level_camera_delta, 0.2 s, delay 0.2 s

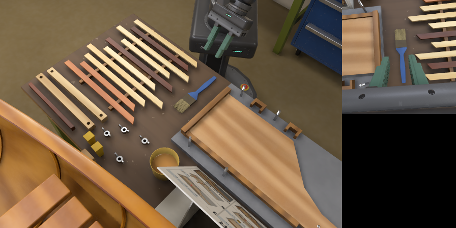R 136 670 634, -40 82 -41, -71 0 70, 32. Base. Camera 846, 2 85 53, 100 -2 0

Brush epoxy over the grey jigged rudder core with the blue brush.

R499533501500500500500 B500500500
